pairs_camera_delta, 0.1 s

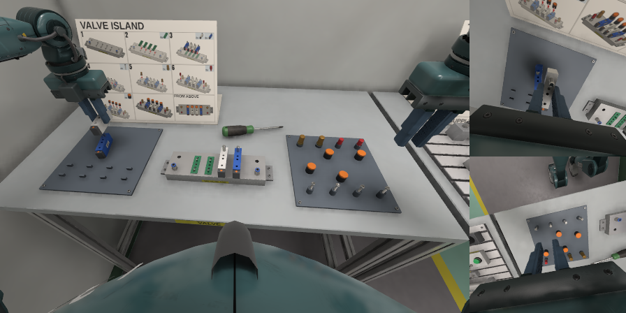R 306 -31 347, 0 67 74, -100 -5 4, 20. L -357 -102 532, -1 67 74, 100 -1 2, 17. Base. Head 0 48. Camera 428, 0 -67 -74

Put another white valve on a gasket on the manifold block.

R: position x=+0 y=+0 z=+0 | L: position x=+48 y=+9 z=-12 rotation rx=+0.0 ry=+0.9 rz=+0.5 grip=-7 | base forward=+0 left=+0 turn_left=+0.0
